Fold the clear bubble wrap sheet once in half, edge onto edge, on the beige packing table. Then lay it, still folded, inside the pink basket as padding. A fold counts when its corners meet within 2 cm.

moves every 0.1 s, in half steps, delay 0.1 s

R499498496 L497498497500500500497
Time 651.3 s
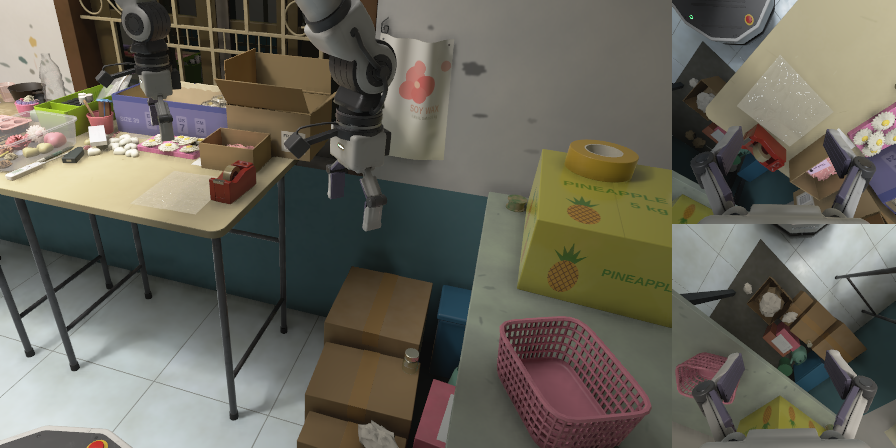C530 R512588409500600500453500588096e464479377 L414590493500600500453500588096e383462493

L497498497500502500500
L497496499500506500491
L500494500500514500500
L501492502500522500488
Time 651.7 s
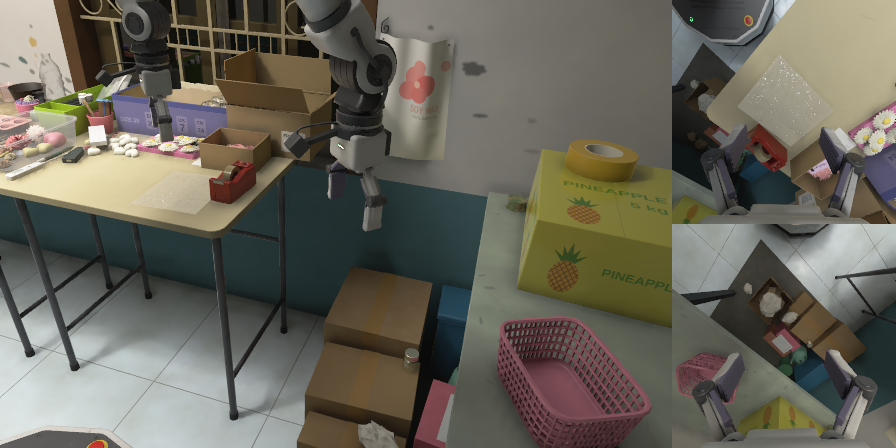C530 R512588409500600500453500588096e464478377 L413589493500600500456500590087e383462493

L502490506502530499500
L503488508502538499487
L503486508500542500500
L503484508500544500488
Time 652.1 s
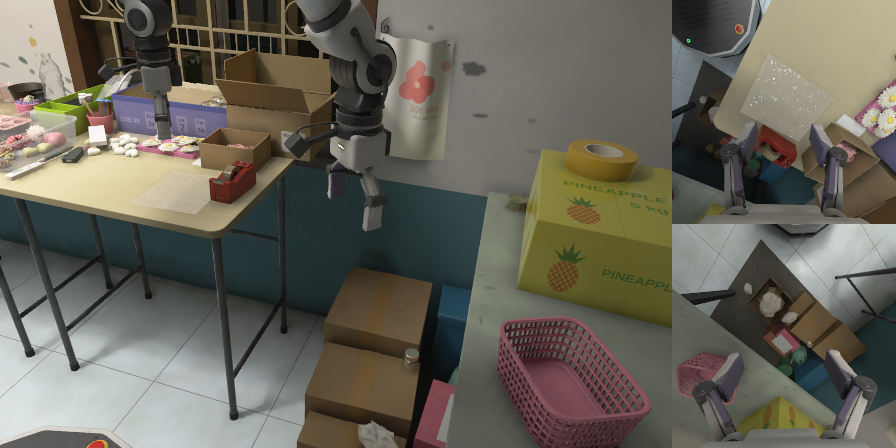C530 R512588409500600500453500588096e464479377 L414588494500600500477500597064e381462493

L501486508500544500500
L501486508500544500491
L503486508500538500500
L502488506502534499497
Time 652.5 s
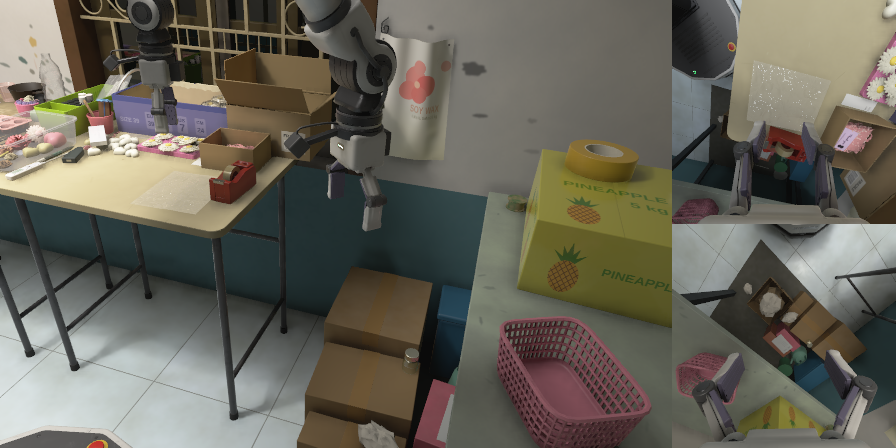C530 R512588409500600500453500588096e464479377 L415585497500600499507501600046e379460494

L501490504502526499500
L500494500500518500500
hold
L497498499
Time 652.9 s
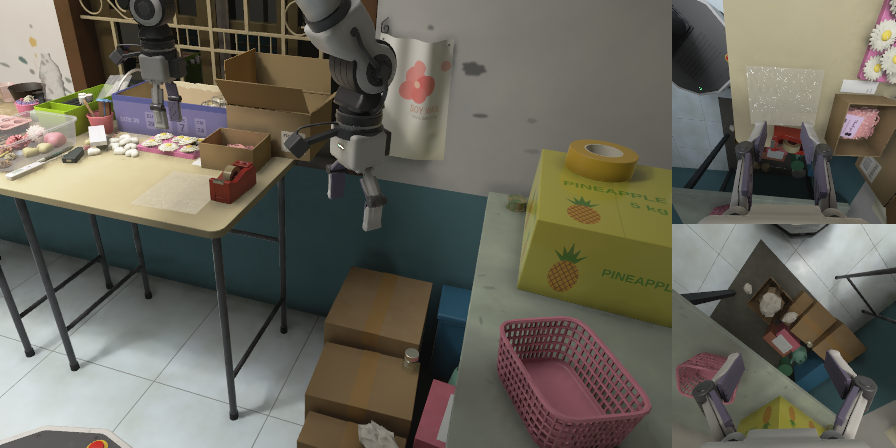C530 R512588409500600500453500588096e464479377 L416584498500600499523500597044e378460494

hold
hold
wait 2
L498498494
L495496493
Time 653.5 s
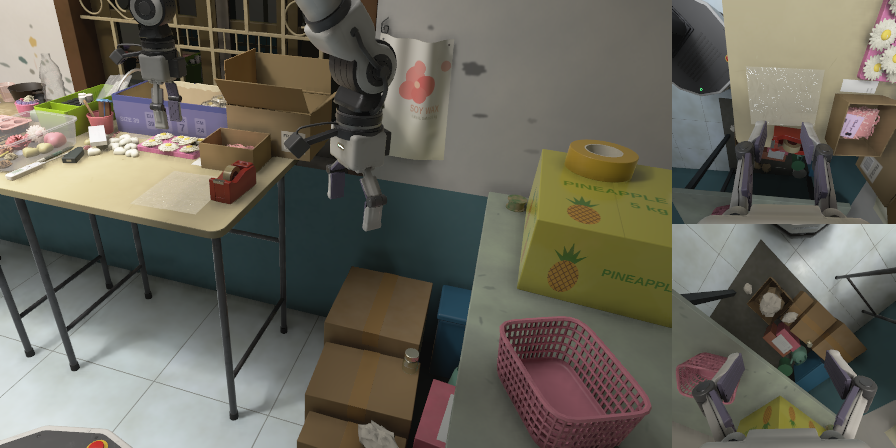C530 R512588409500600500453500588096e464479377 L416584498500600499524500597044e378460494

hold
hold
hold
R499500498
R499506498e504516501 L499506496e508510497
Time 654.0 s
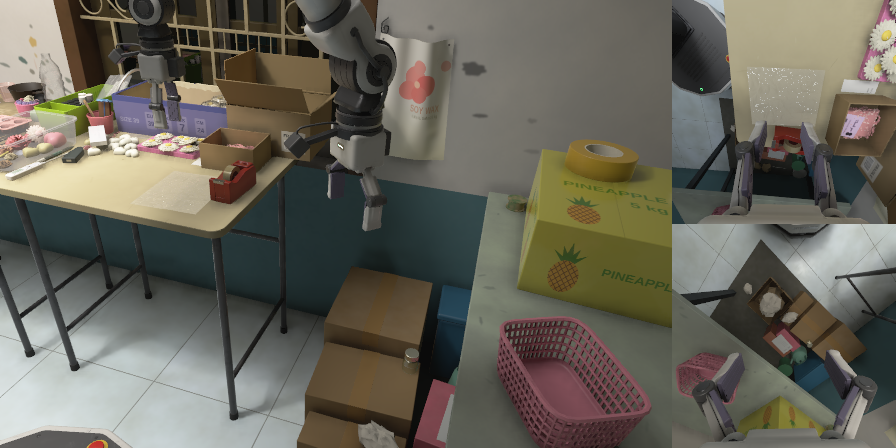C530 R512588409500600500453500588096e464479377 L415583497500600499524500597044e378459494

R499520496e504528501 L499520496e508524497
R499536496e504542501 L497536497e508540499
R499548498e506554500 L497548499e511550500
R499552498e507558502 L499552498e513552502
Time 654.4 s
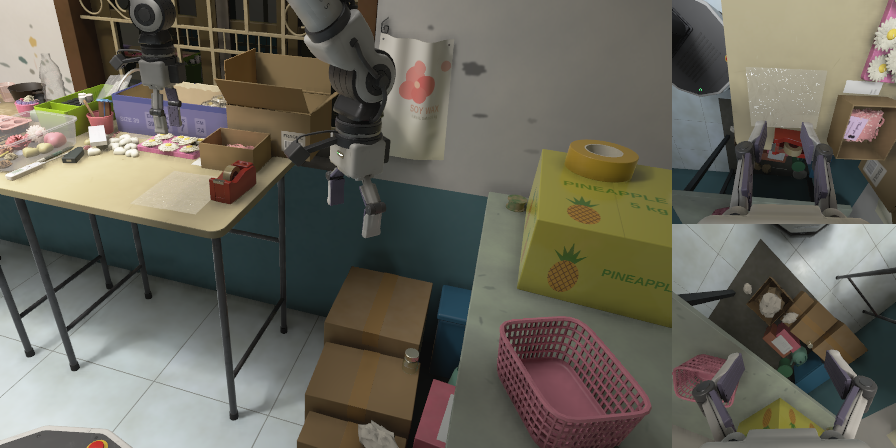C530 R512592409500600500453500588096e464483377 L415587497500600500524500597044e378463494

R499548498e504554501 L499548498e510550498
R499542496e504550499 L499542496e506546498
R499540496e502550499 L497538497e504546499
R499538496e502548499 L497538497e504544499
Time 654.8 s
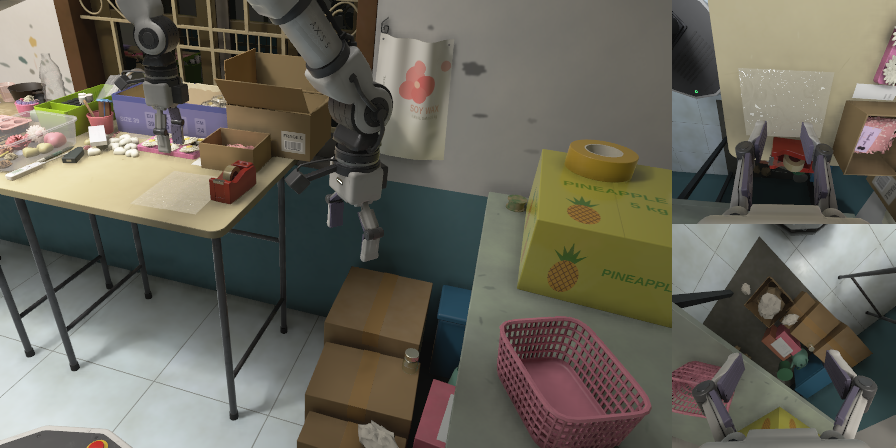C530 R512602409500600500453500588096e465492377 L416598497500600499524501597044e379473494

R499542498e504550501 L497542499e506546498
R499540498e503548501 L499540498e506544498
R499540498e503550501 L499540498e506544498
R499540498e502548499 L497538497e504544499
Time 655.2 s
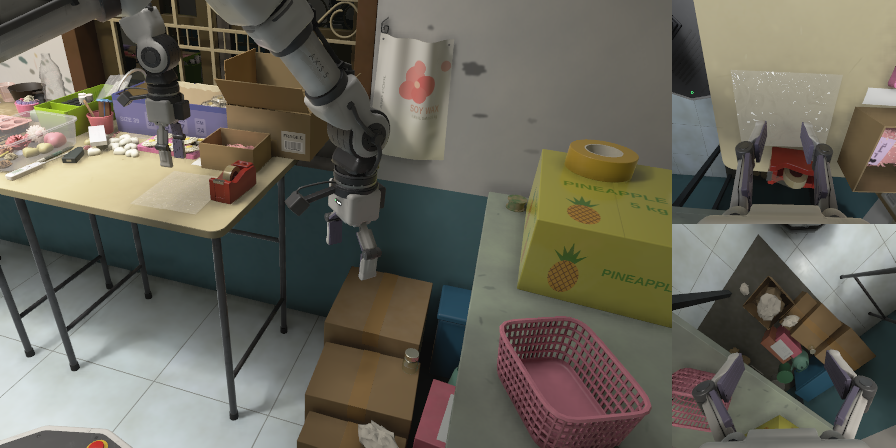C530 R512611409500600500453500588096e465501377 L415606497500600499523501597044e379482494

R497534499e502544499 L497534497e501540497
R497522499e499532498 L497520497e498530494
R499506496
hold
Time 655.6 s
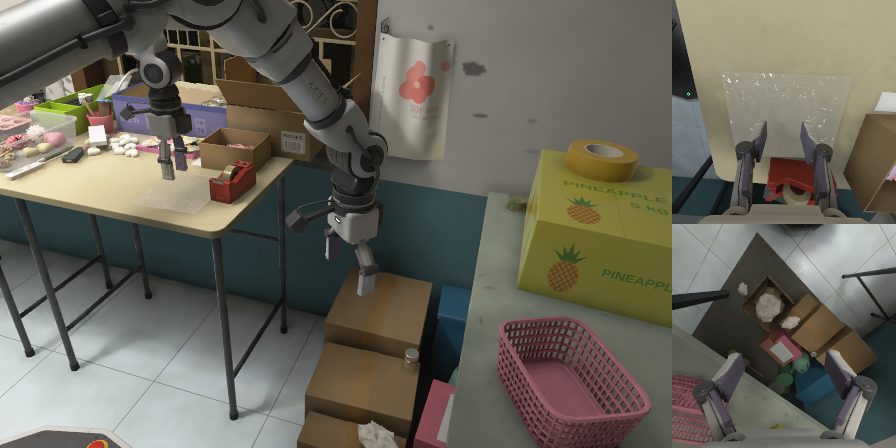C530 R512618409500600500453500588096e464508377 L416613497500600500523500597044e378489494

hold
hold
L499500498
L499500498
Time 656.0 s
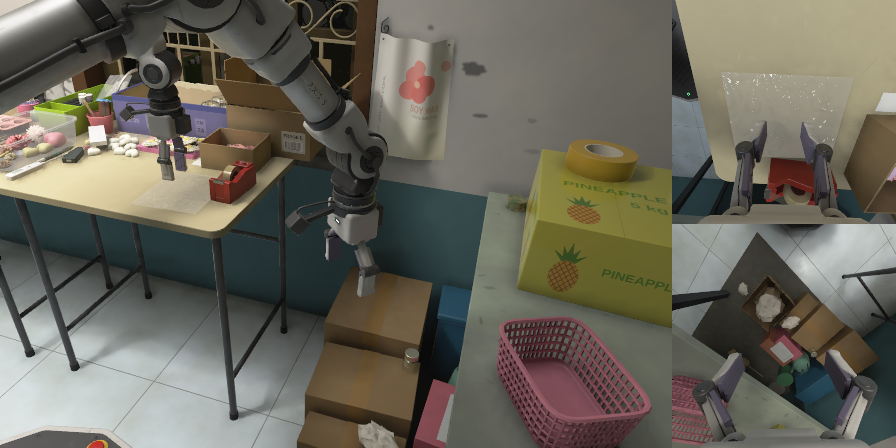C530 R512617409500600500453500588096e464508377 L415613497500600499523500597044e378489494

L501504497
L503510497502502499500
L508522497503502501500
L512532498
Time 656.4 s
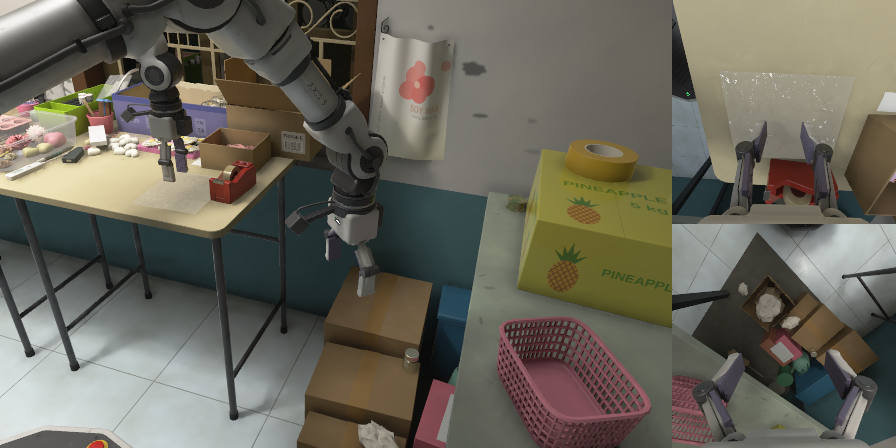C530 R512617409500600500453500588096e464508377 L416614497500600500524500597044e379490494

L512534498
L509528497
L503520497
L499516498
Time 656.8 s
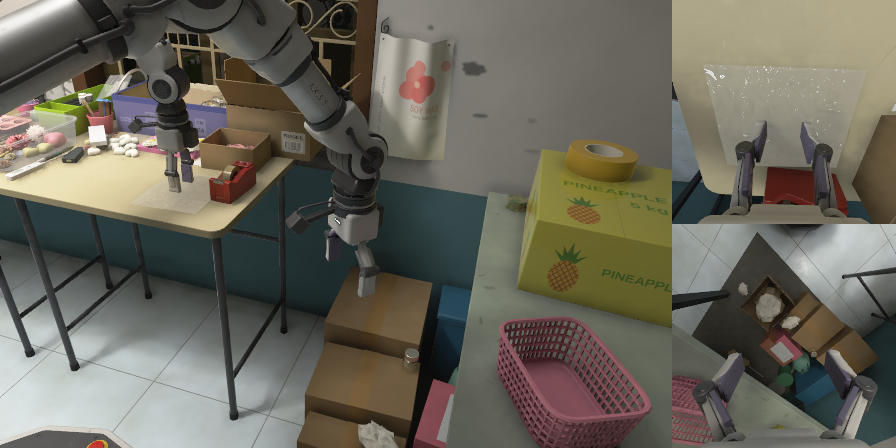C530 R512618409500600500453500588096e464508377 L418621497499600500524500597044e387494493

L499510498
L499506498
hold
R500500500 L497506499
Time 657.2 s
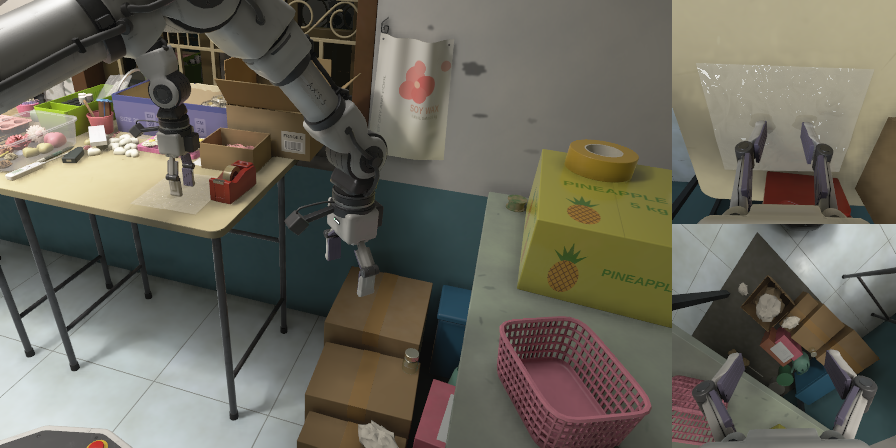C530 R511617409500600500453500588096e464508377 L419622497500600500524500597044e388496493

hold
hold
hold
L497506499500502500490
L495504498500502500490
